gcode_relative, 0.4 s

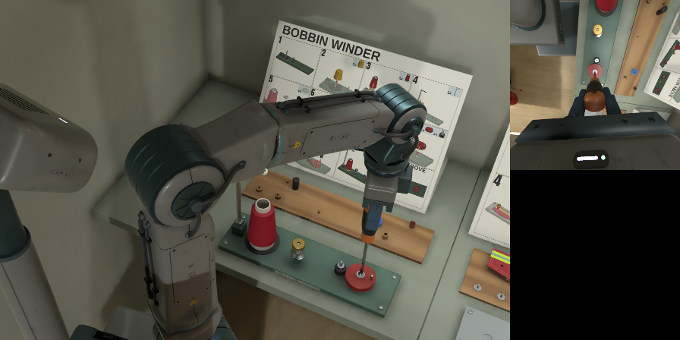R 322 -225 207, 0 0 -100, 100 9 0, 31. Base. Camera -419 -249 1046, 66 21 -72, 31 -95 1

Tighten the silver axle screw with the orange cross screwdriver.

G91 G1 X0.0 Y0.1 Z-4.2 A0.1 B-0.1 C-27.2 S21.6
